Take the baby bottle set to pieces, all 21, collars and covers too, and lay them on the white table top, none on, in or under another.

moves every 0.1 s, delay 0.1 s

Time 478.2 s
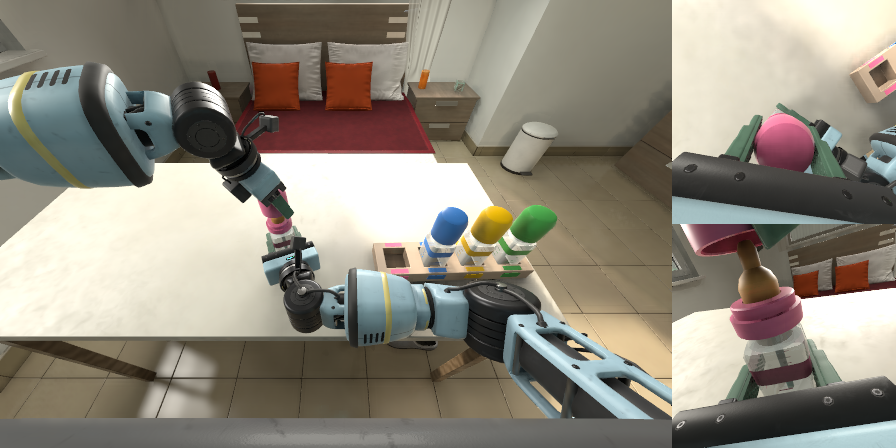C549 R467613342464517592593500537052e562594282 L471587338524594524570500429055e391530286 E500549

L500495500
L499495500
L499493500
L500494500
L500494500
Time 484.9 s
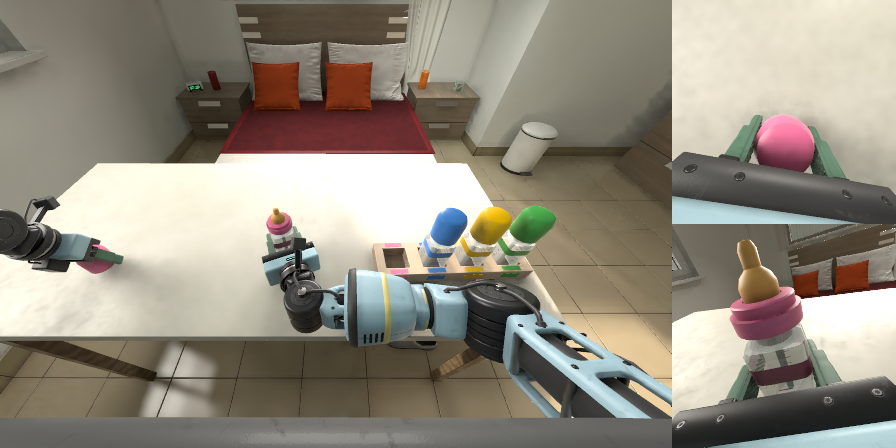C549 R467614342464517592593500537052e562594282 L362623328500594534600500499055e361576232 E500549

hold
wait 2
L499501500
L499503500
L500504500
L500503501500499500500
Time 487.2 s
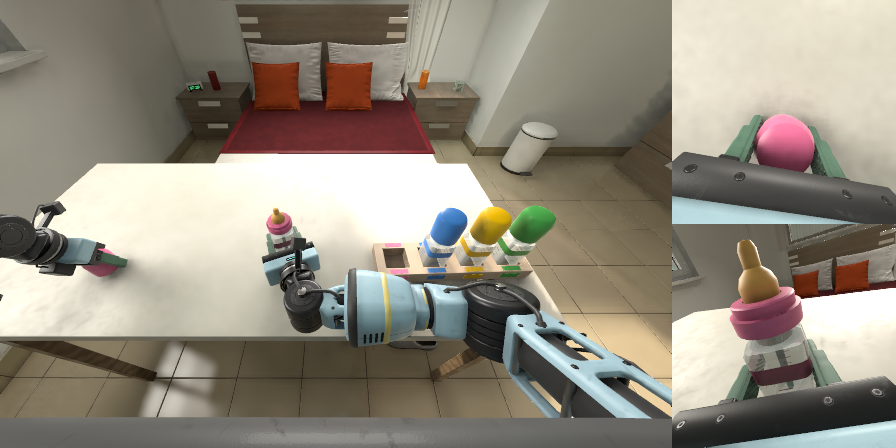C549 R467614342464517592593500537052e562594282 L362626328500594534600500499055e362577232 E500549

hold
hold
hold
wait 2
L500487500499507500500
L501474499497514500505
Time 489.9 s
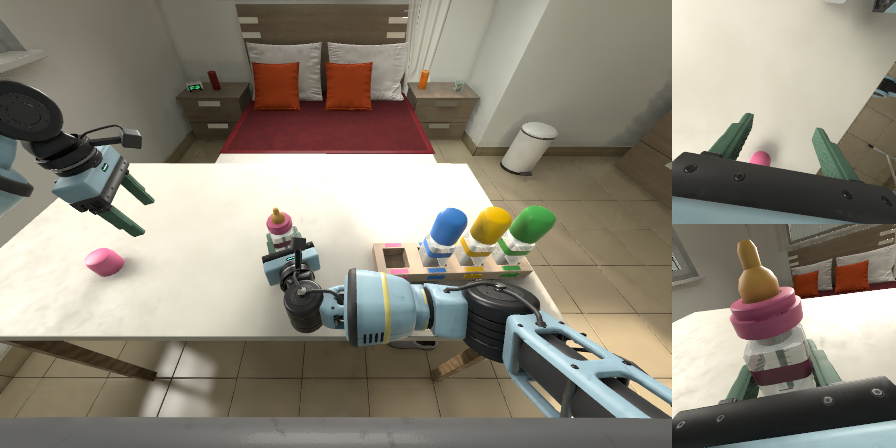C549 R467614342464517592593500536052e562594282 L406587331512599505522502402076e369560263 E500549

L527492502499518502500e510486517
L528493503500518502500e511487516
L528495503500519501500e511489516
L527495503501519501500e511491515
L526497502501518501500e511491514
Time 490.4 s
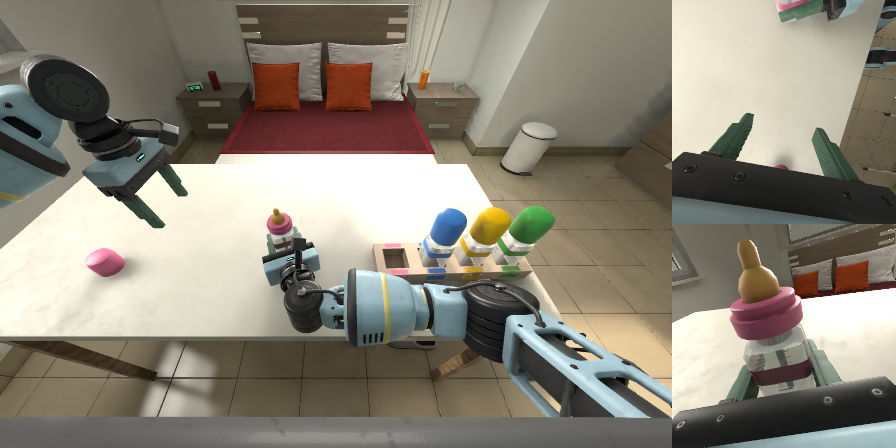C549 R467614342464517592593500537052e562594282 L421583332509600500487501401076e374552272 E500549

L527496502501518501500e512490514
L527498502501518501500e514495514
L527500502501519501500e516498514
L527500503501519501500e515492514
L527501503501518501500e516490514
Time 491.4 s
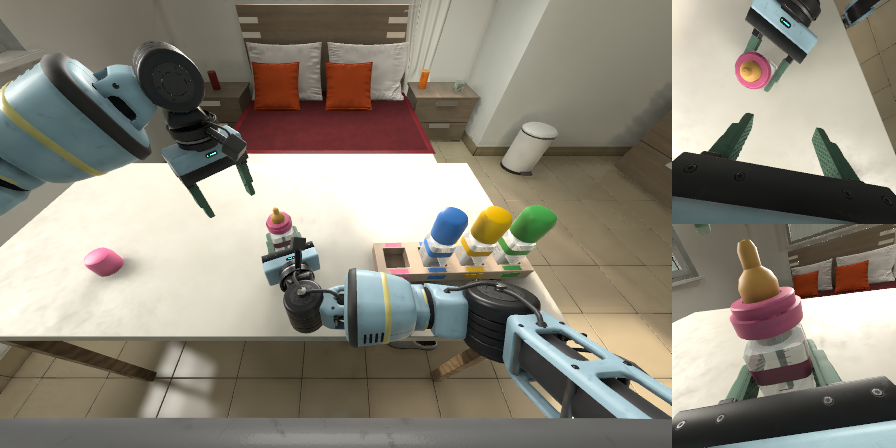C549 R467614342464517592593500536052e562594282 L450582334504600498426502433076e391545287 E500549

L526501503501518502500
L526502503501518501500
L525503502501519501500
L521507502501519501500
L515511502501518500500
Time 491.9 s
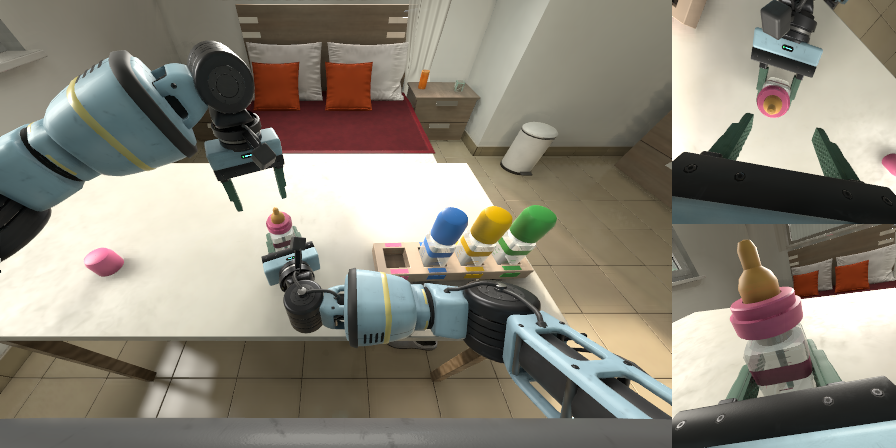C549 R467614342464517592593500537052e562594282 L465582336501600499407500462076e403545293 E500549

L508516501500518500500
L504519500500519500500e501505500
L502521500500519500500
L500520500501517500500
L500514500500510500500
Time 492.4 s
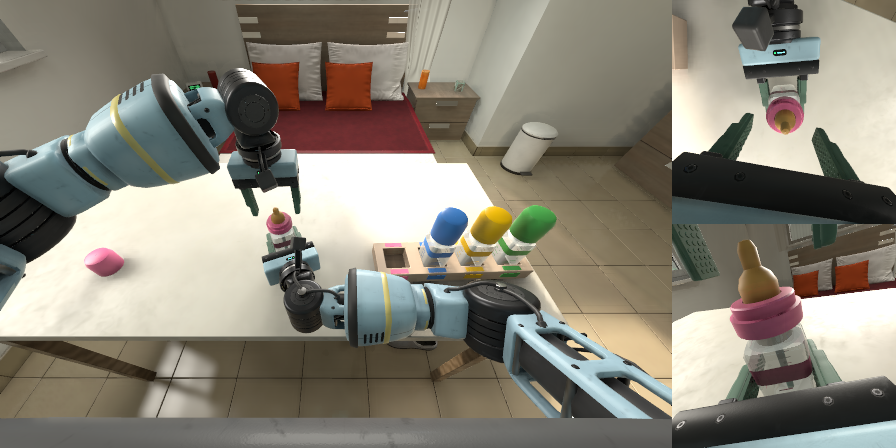C549 R467614342464517592593500536052e562594282 L469591336500600500400500497076e406548294 E500549

hold
hold
L500500500500500500500
hold
L500500500500501500503
L500502499500507500500
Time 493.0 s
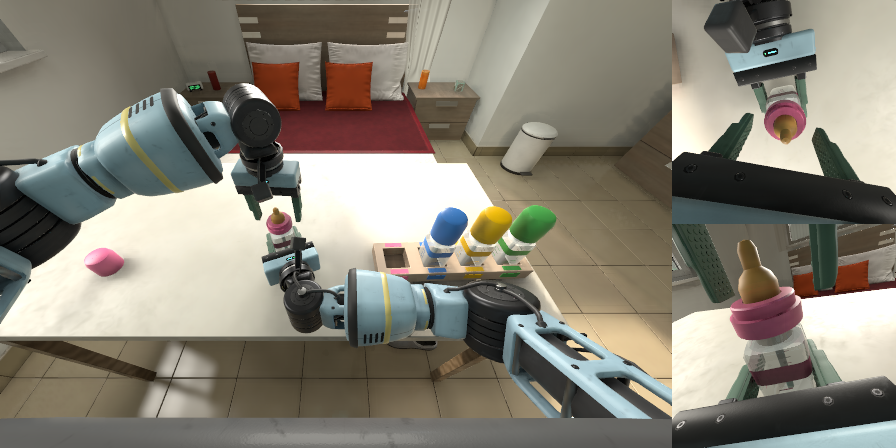C549 R467614342464517592593500536052e562594282 L469595336500600500400500506077e406550294 E500549

L499505499500514500494
L499507499500517500500
L500507499500518500495
L500507500500518500500
L499506500500517500500
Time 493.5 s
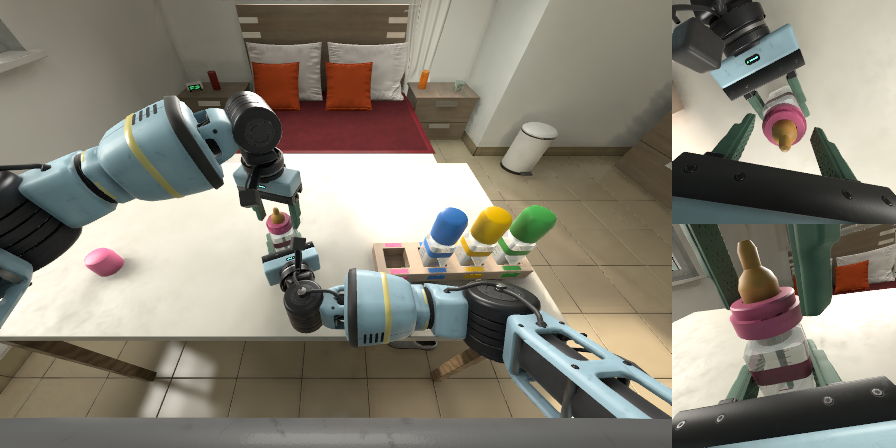C549 R467614342464517592593500537052e562594282 L469598336500600500406500533071e405551294 E500549

L499506499500517500500
L500506499500516499500
L500504500500510499500
L500501500500503500503
hold
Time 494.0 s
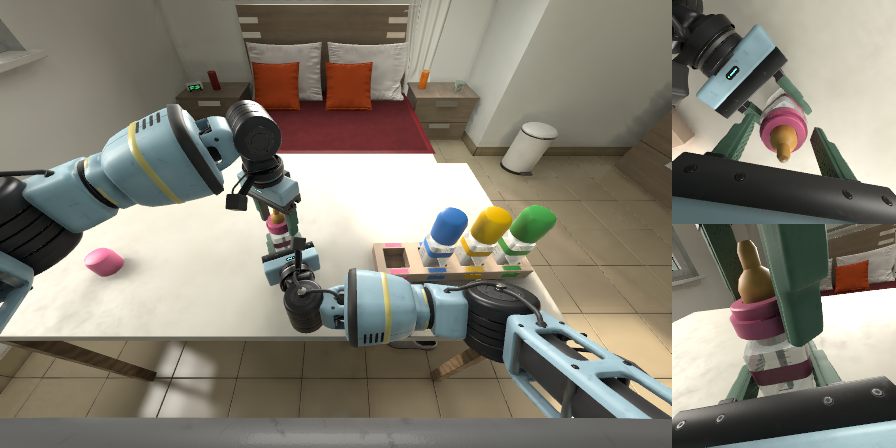C549 R467614342464517592593500537052e562594282 L469600336501600500417501556071e405553293 E500549

L500500500500500500496
L500500500500500500469
hold
hold
hold
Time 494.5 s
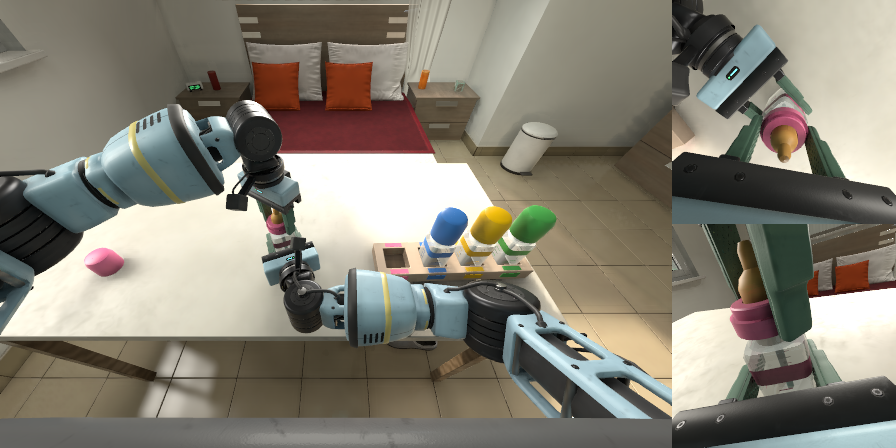C549 R467614342464517592593500537052e562594282 L469600336500600500417500556054e405553293 E500549

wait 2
L499500500500489500500
L499500500500479500500e499498500
L500500500500475500500
L500500500500475500500
L500500500500475500500
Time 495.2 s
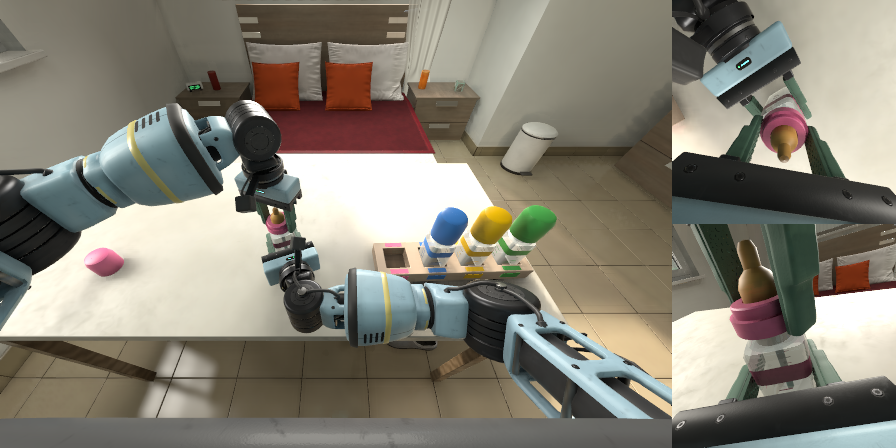C549 R467614342464517592593500537052e562594282 L469600336501600500406501534054e405553293 E500549

L500500500500475500500
L500500500500475500500
L500500500500475500500
L500500500500476500500
L500500500500476500500
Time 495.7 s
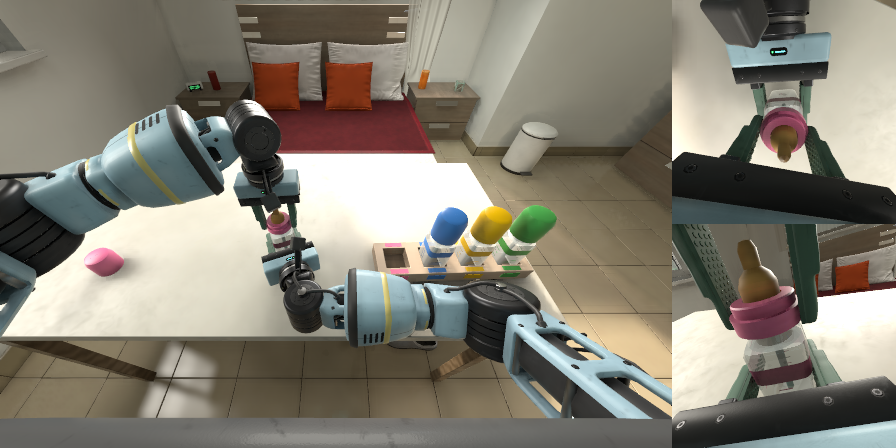C549 R467614342464517592593500537052e562594282 L469600336501600500401501487054e405554293 E500549

L500500500500475500500e500498500
L500500500500475500500
L500500500500475500500
L500500500500475500500
L499500500500475501500
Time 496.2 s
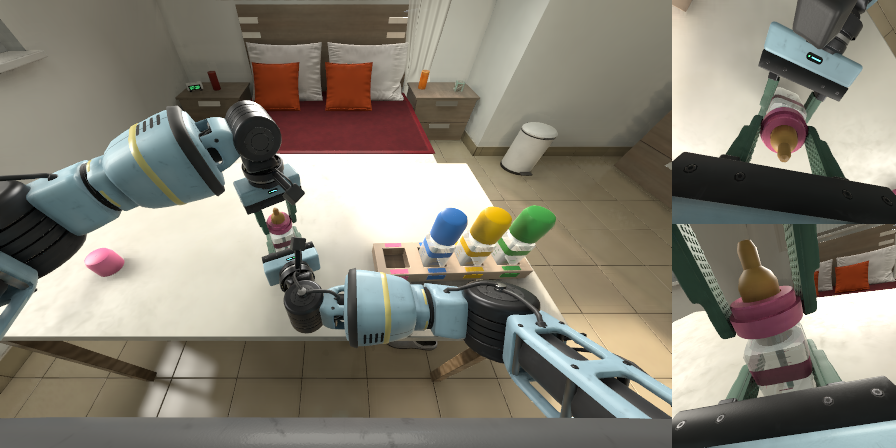C549 R467614342464517592593500537052e562594282 L469600336501600500417501444054e405555293 E500549

L499500500500477501500
L500500500500486500500
L500500500500495500500
hold
hold
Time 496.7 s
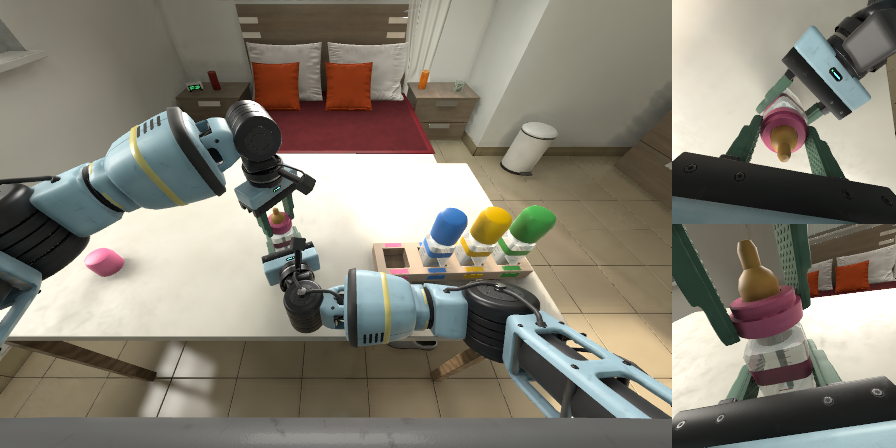C549 R467614342464517592593500537052e562594282 L469600336501600500439500421054e405556293 E500549

L500499500500482500500
L500499500500463500500
L500499500500456500500e500500500
L500499500500456500500
L500498500500456500500
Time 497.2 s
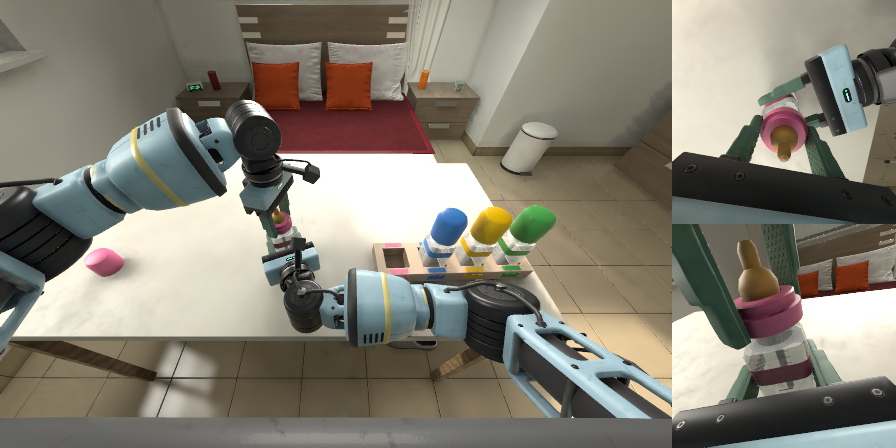C549 R467614342464517592593500537052e562594282 L469600336501600500478500403054e405556293 E500549

L500499500500455500500
L500499500500455500500
L500499500500456500500
L500499500500456500500e501500500
L500499500500455501500
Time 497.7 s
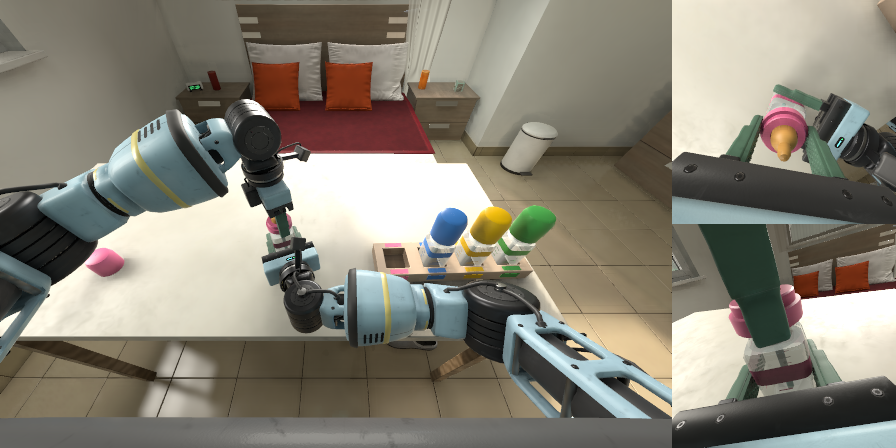C549 R467614342464517592593500537052e562594282 L469600336501600500557499418054e406559293 E500549

L499499500500455501500
L499499500500459500500
L499499500500474500500
hold
hold
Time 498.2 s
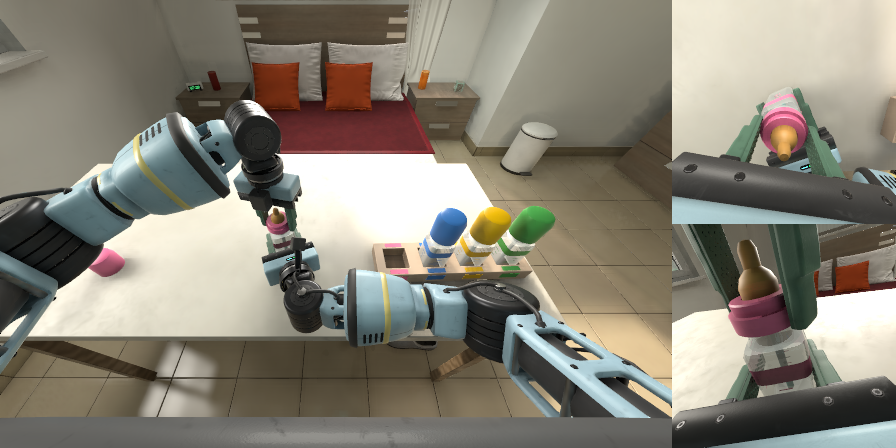C549 R467614342464517592593500537052e562594282 L469600336501600500597499476054e406561293 E500549

hold
L499499500500481501500
L499499500500463501500e499494501
L499499501500456501500e497490502
L499498501500456501500e498494501
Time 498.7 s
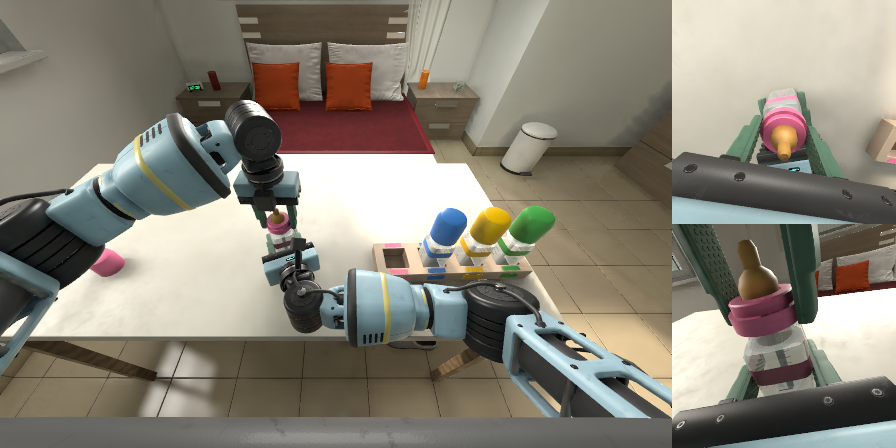C549 R467614342464517592593500537052e562594282 L469600336501600500600499504054e406560293 E500549

L499499500500456501500e500501500
L500498500500455501500e501503499
L500499500500455501500e502504499
L500499500500456500500e501501500
L499500500500456500500e498493501
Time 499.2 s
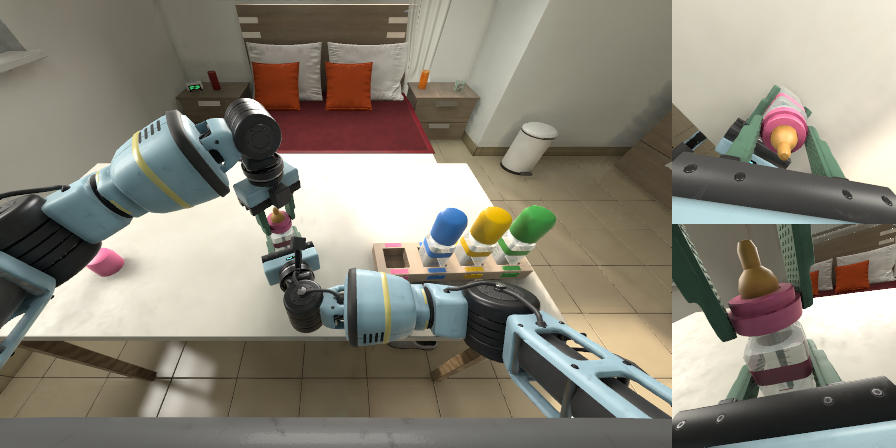C549 R467614342464517592593500537052e562594282 L469600336501600500564500577054e406560293 E500549

L499499500500455501500e498493501
L499498500500455501500e500499500
L500498500500459500500e501502500
L500499500500474500500
hold
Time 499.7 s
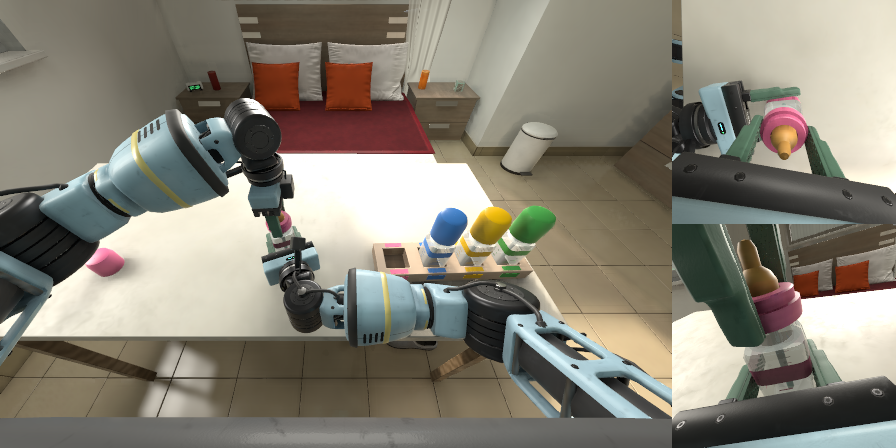C549 R467614342464517592593500537052e562594282 L469599336501600500489500599054e406559293 E500549

hold
hold
L499500500500500500514
L499501500500503500512
L500501500500522500500
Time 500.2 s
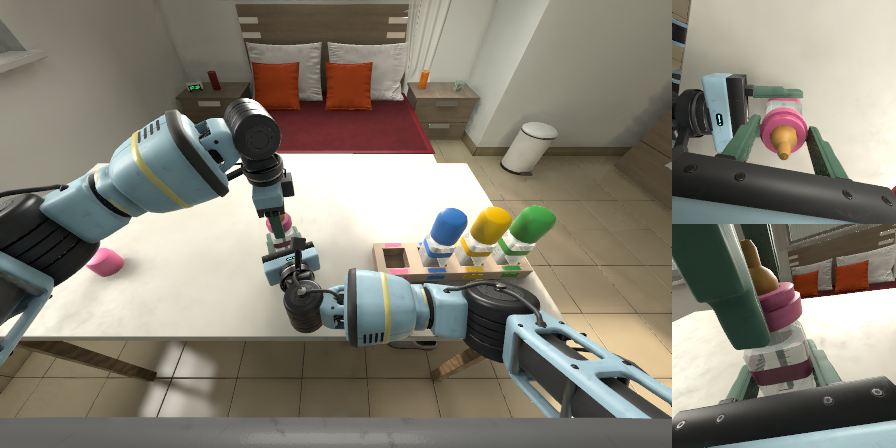C549 R467614342464517592593500536052e562594282 L469600336501600500481500598066e406559293 E500549

L501501500500542501500
L500500500500550501500
L500500500500552500500e498494500
L500500500500553500500e497493500
L500500500500553500500e498494500
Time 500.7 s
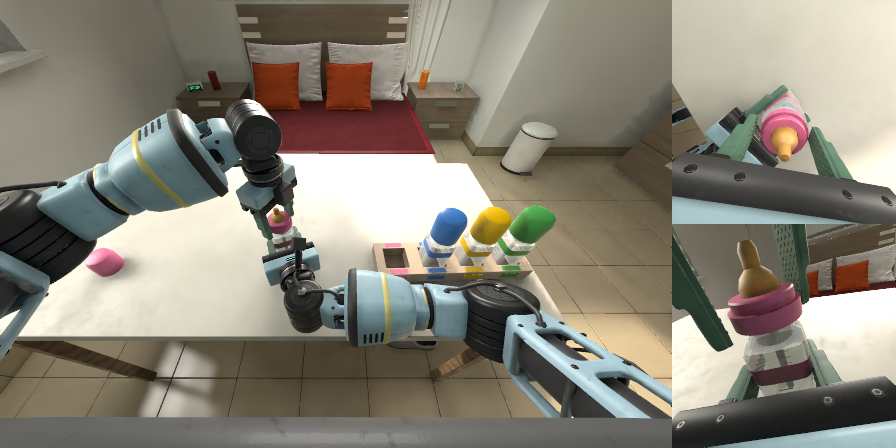C549 R467614342464517592593500536052e562594282 L469600336500600500557500582066e406558293 E500549

L500500500500552500500e499496500
L500499501500552500500e499496500
L500500500500552500500e499496500
L500500500500552500500e499496500
L500500500500553500500e499496500
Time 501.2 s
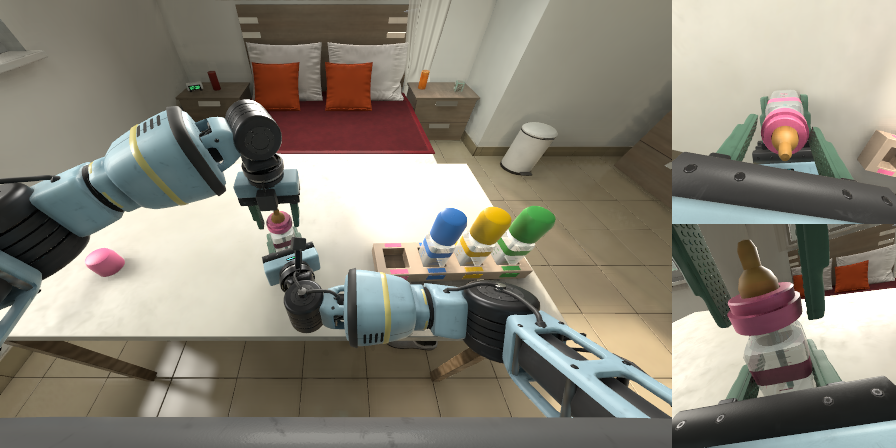C549 R467614342464517592593500536051e562594282 L469600336500600500600500498066e405555293 E500549

L500501500500553500500e499497501
L500500500500552500500e499497500
L500499500500552500500e500497500
L500499500500553500500e500496500
L500501500500553500500e499497500
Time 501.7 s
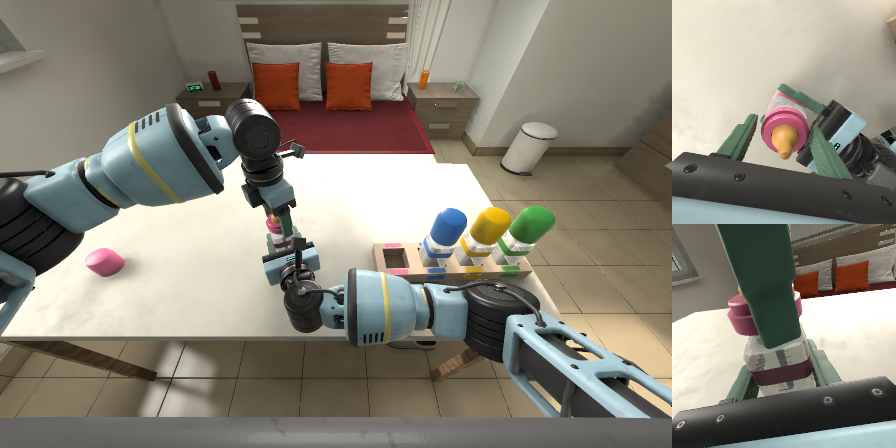C549 R467614342464517592593500537051e562594282 L469600336500600500554500416066e405553293 E500549

L500500500501552500500e499497500
L500500500501552500500e499497500
L500500500500552500500e500497500
L500500500500552500500e500498501
L500500500500553500500e500498500
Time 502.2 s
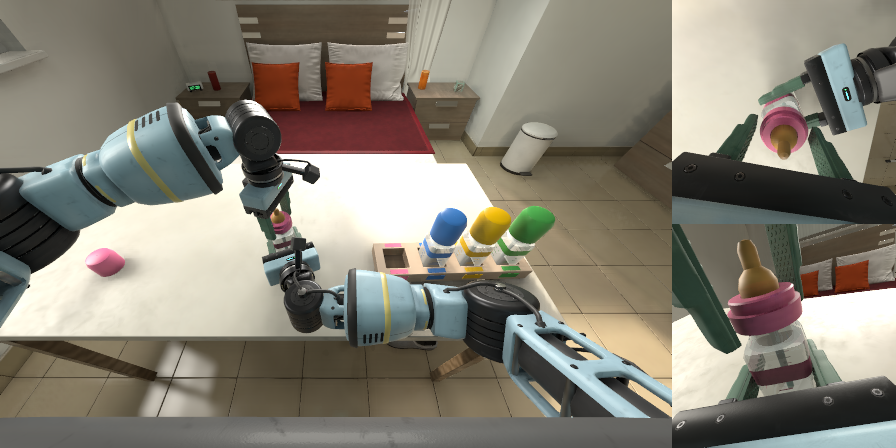C549 R467614342464517592593500537051e562594282 L469600336501600500460500408066e404552294 E500549

L500500500500553500500e499498500
L500499500501552500500e499497500
L500501499501552500500e499498500
L500499500501552500500e500497500
L500501500500553501500e500498500
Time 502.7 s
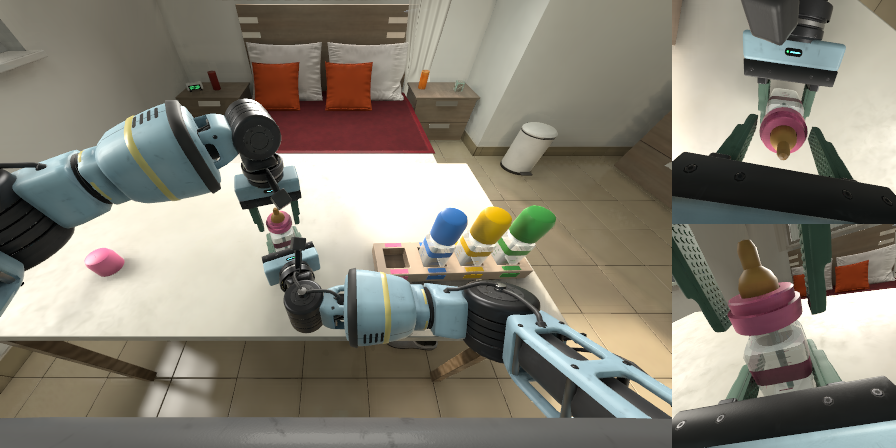C549 R467614342464517592593500537051e562594282 L469600336501600500402501482066e404550294 E500549

L500501500500553500500e500498500
L500500500500549500500
L500499500500530500500
L500500500500511500500
hold
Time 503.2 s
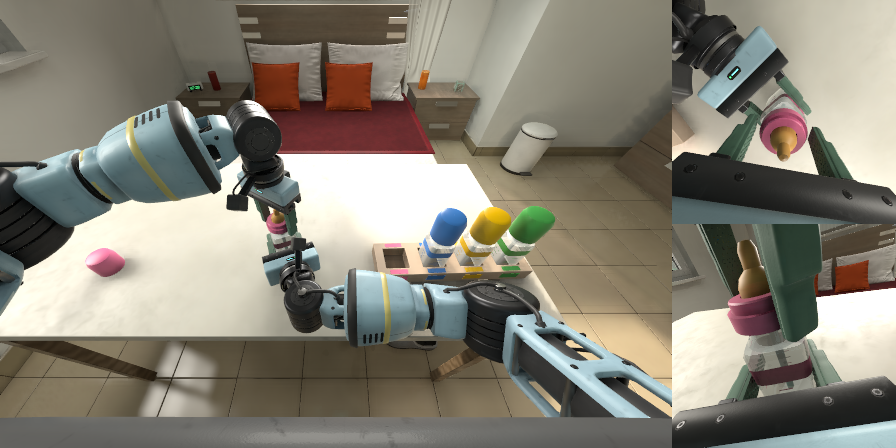C549 R467614342464517592593500536051e562594282 L469600336500600500417500555066e404550294 E500549

L500500500500500500478
L500500500
hold
hold
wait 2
L500500500500481500500
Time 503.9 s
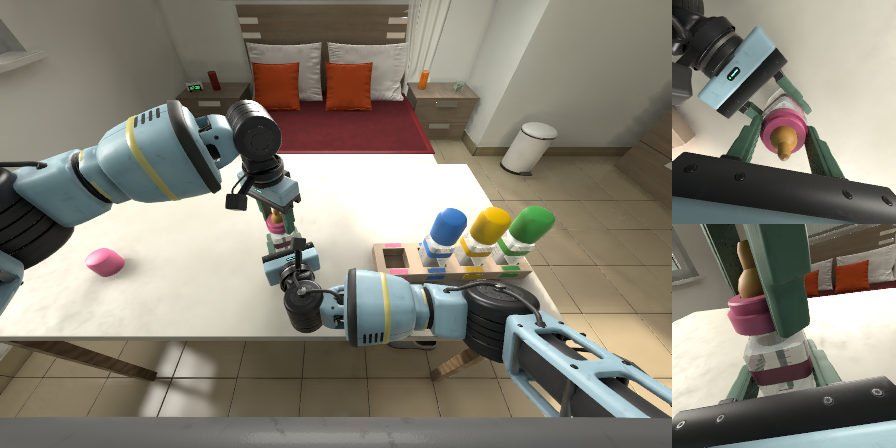C549 R467614342464517592593500537051e562594282 L469600336500600500417500556053e404550294 E500549

L500499500500462500500
L500499500500454500500
L500499500500454500500e500499500
L500499500500455500500e500498500
L499498501500455500500e500499500
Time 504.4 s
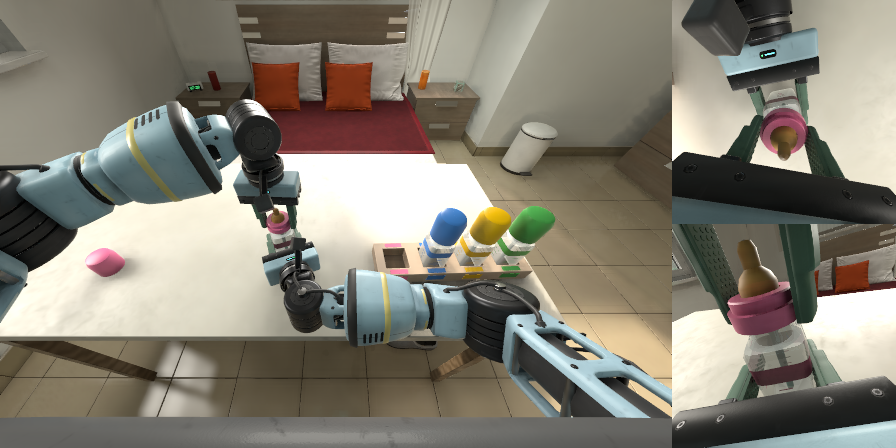C549 R467614342464517592593500537051e562594282 L469600336500600500400500497053e404551294 E500549

L499499501500454500500e500501500
L499498501500457500500e500501500
L500498500500473500500
hold
L500499500
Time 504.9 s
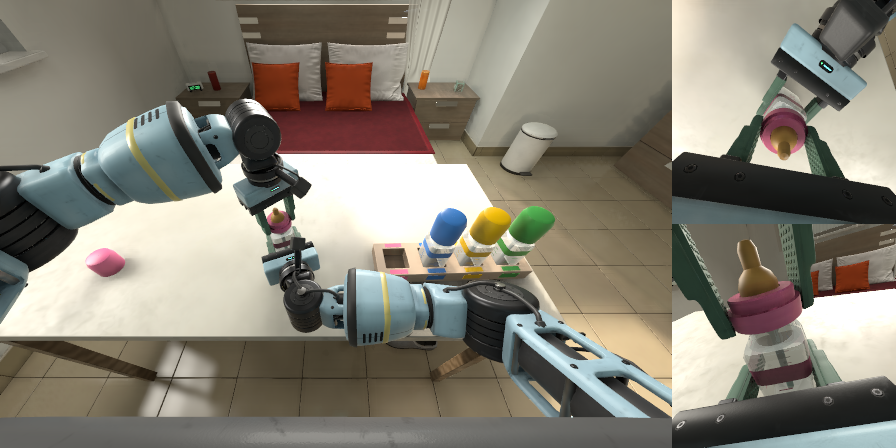C549 R467614342464517592593499537051e562594282 L469600336501600500428500431053e404551294 E500549

hold
L500499501501497500500
L500499501500481500500
L500499500500463500500
L499499500500455500500
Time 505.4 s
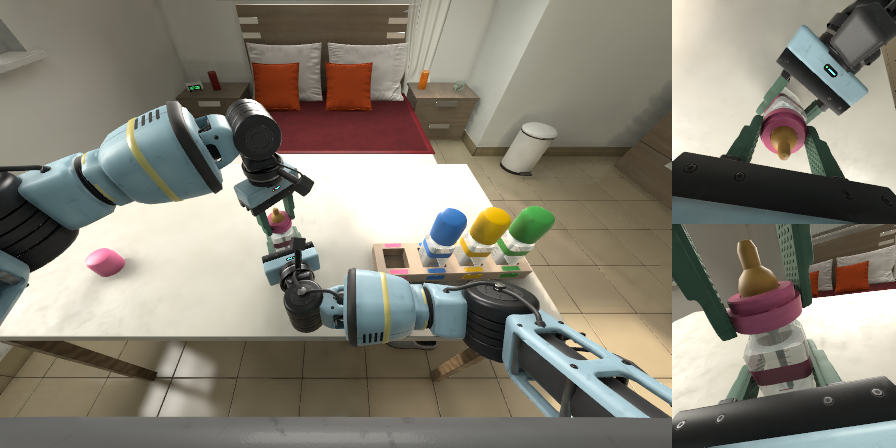C549 R467614342464517592593500537051e562594282 L469600336501600500437500422053e405552294 E500549

L499499500500455500500e499499500
L499499500500455501500
L500498500500454501500
L500498500500454500500
L499499500500457500500
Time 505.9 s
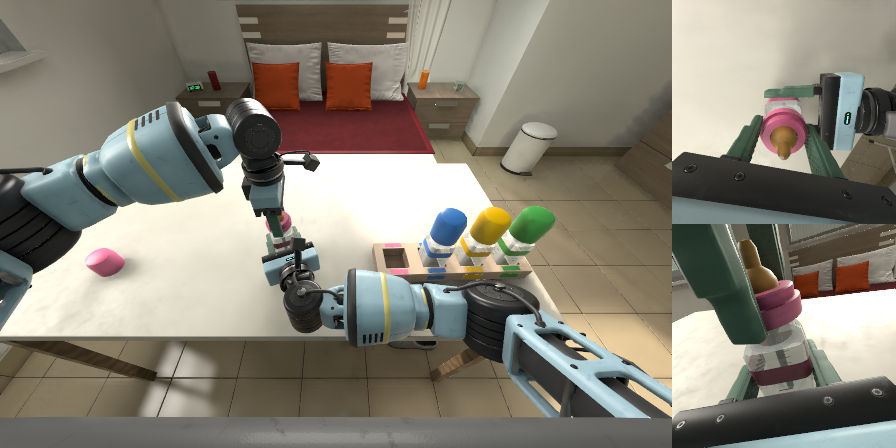C549 R467614342464517592593500537051e562594282 L469599336500600500517500401053e405553294 E500549

L499499500500473500500
hold
L500499500501499501500
hold
hold
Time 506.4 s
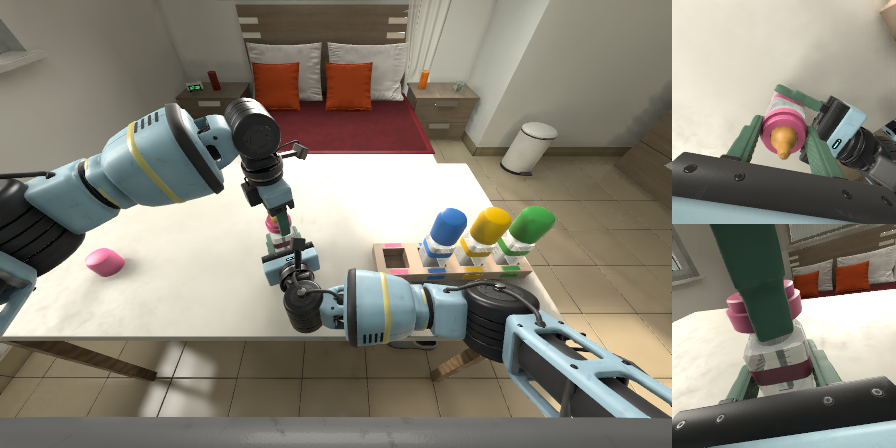C549 R467614342464517592593500537051e562594282 L469599336501600500555499416053e405554293 E500549

L499499500500481500500e499497501
L499499500500462500500e500498500
L499499500500455501500e501500500
L500499500500454501500e501501500
L500500500500454500500
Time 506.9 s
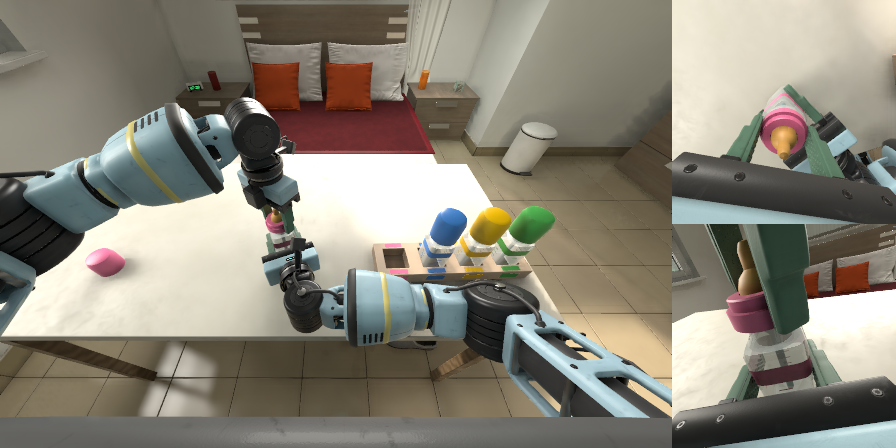C549 R467614342464517592593500537052e562594282 L469599336501600500585499448053e405554293 E500549

L499498500500454500500
L499499500500454501500
L500499500500457501500
L500499500500473501500
Le499497501
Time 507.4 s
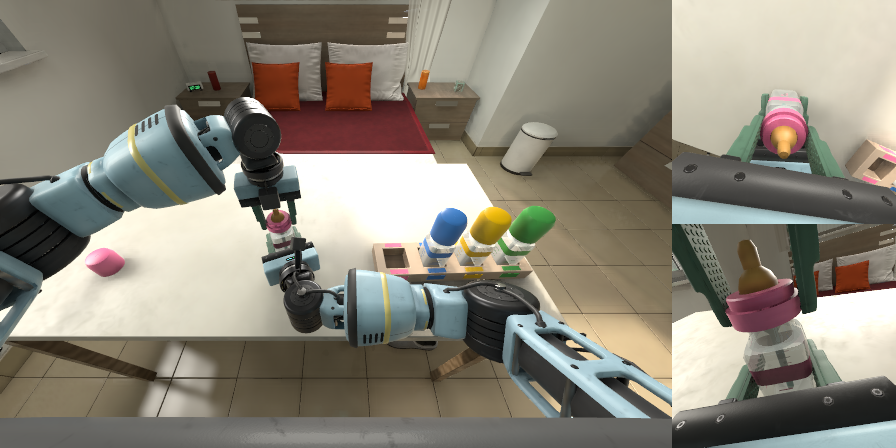C549 R467614342464517592593500537051e562594282 L469599336501600500596499529053e405556293 E500549

L500500500500499500500
hold
L500499500500497500500
L500500500500481500500
L500500500500464500500
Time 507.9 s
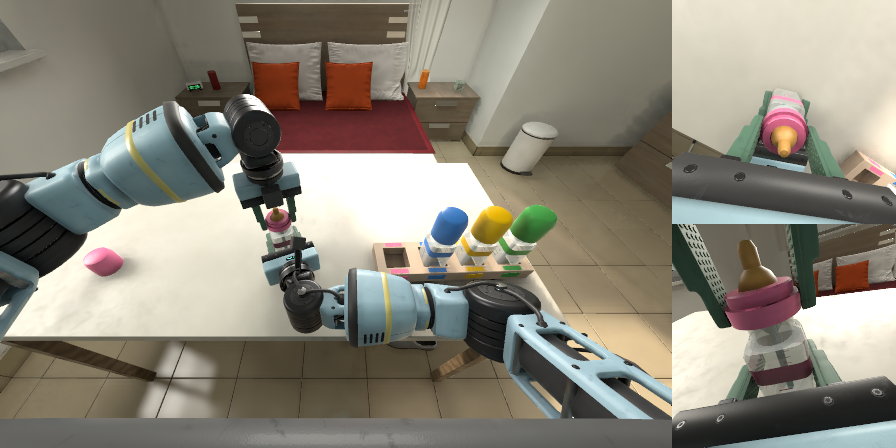C549 R467613342464517592593500537051e562594282 L469598336500600501592500539053e405554293 E500549

L500500499500456500500
L500500499500455499500e500502499
L500500500500455499500e500501499
L499500500499454500500e501502500
L500501500499454500500e502504500
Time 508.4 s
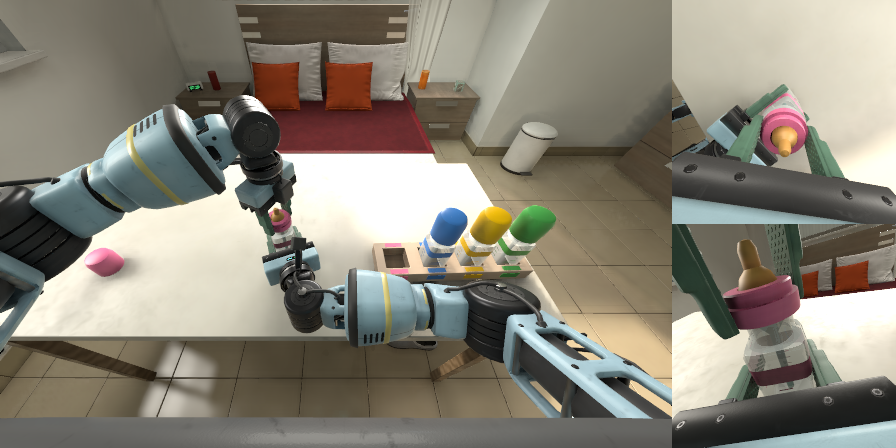C549 R467614342464517592593500536052e562594282 L469598336500600501539499592053e405557293 E500549

L500500500500458500500
L500499500500474500500
L500500500500490500500
hold
hold
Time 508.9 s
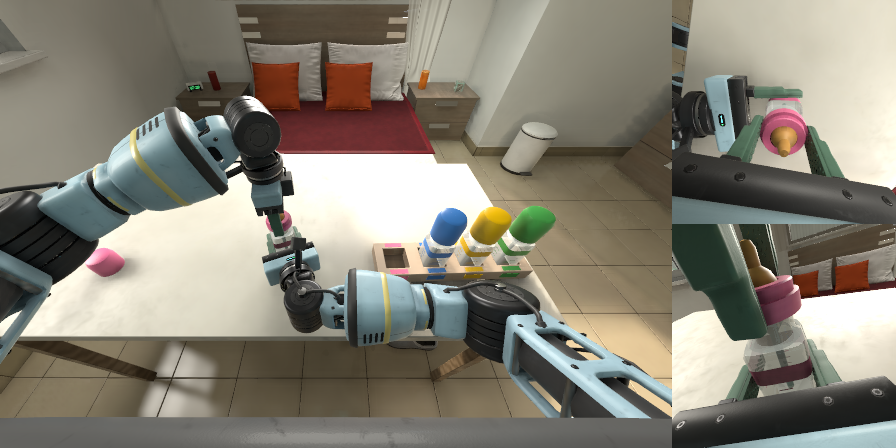C549 R467614342464517592593500536052e562594282 L469599336500600500482500598053e406558293 E500549

hold
L500498500
L500495500
L500494500
L500494500
L500494500
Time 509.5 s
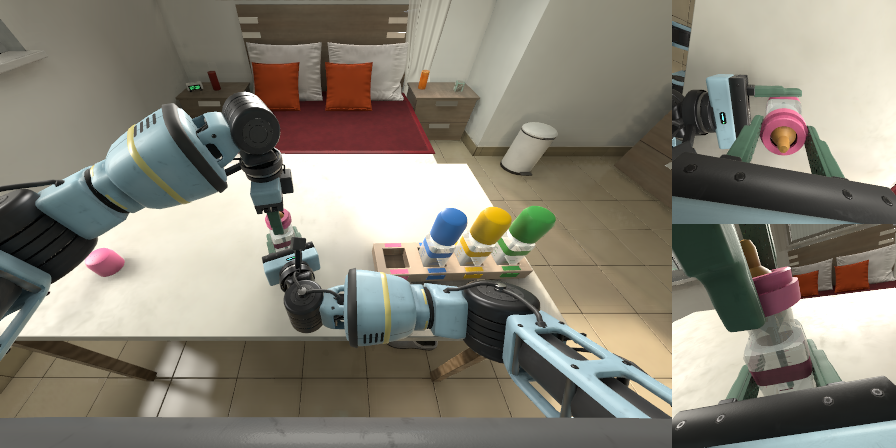C549 R467614342464517592593500537052e562594282 L469597336500600500482500598053e406558293 E500549

L501494500
L501495500
L500495500
L499494500
L500494500
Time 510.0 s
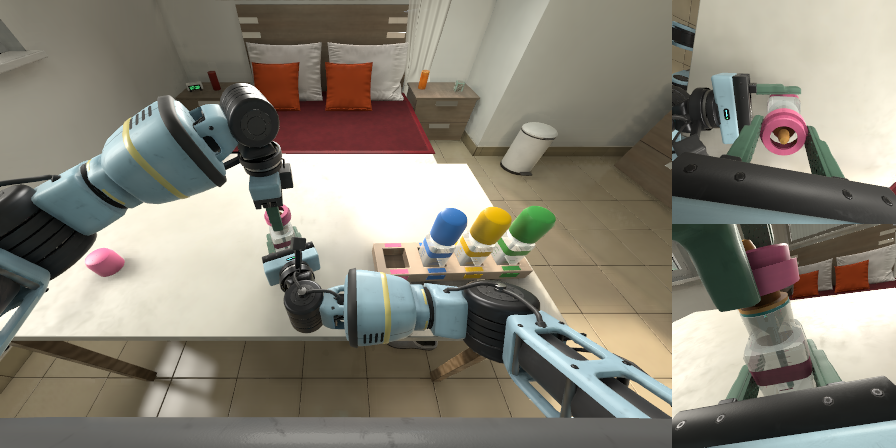C549 R467614342464517592593500537052e562594282 L469594336500600500482500598053e406556294 E500549

L500494500
L500494501
L500494501
L500494500e500492501
L500494500e499490501
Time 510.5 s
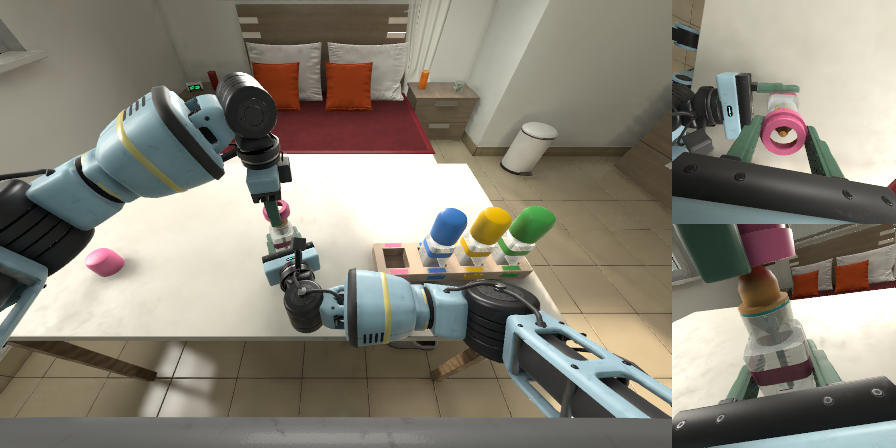C549 R467614342464517592593500537052e562594282 L469591336500600500482500598053e407555294 E500549

L500494500e499491501
L500495500e500493501
L500494500e500493501
L500494500e500492501
L500495500e500492501
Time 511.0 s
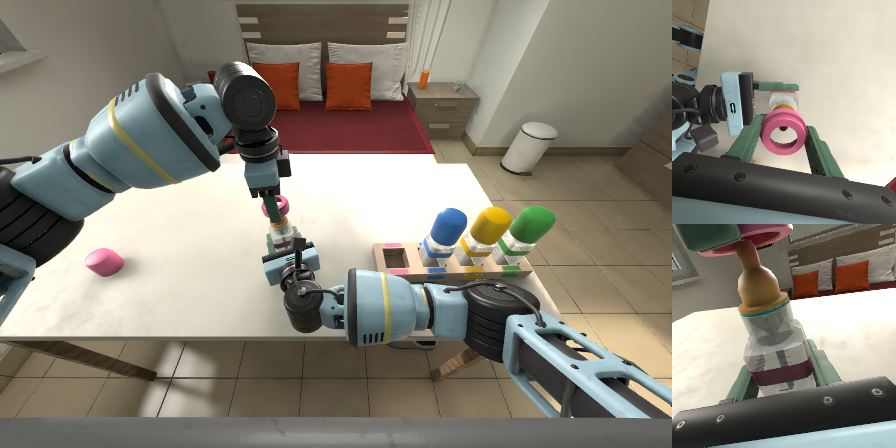C549 R467614342464517592593500537052e562594282 L469587336500600500482500598053e406550294 E500549

L500494500e500492500
L500494500e500493500
L500494500e500493501
L500495500e500493501
L500495500e501493501
